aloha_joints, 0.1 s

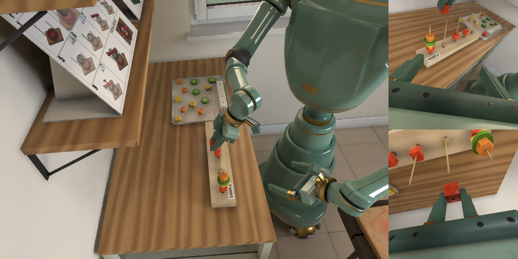R joints 53 4 -56 75 58 -126 -51, 556 -81 976, 37 -29 -88, 61 79 0, 27. L joints 32 33 -28 76 128 -89 -55, 486 162 972, 5 -89 -45, -100 -5 0, 110. Torso joints 430. Camera 986 400 1719, -41 -56 -72, -77 64 -6
[0.558, 0.578, -0.493, 1.322, 2.241, -1.551, -0.967, 1.00, 0.925, 0.063, -0.972, 1.305, 1.009, -2.204, -0.888, 0.25, 0.430]

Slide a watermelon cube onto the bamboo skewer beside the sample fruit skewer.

[0.557, 0.578, -0.492, 1.323, 2.241, -1.551, -0.967, 1.00, 0.922, 0.064, -0.972, 1.310, 1.009, -2.207, -0.885, 0.22, 0.430]
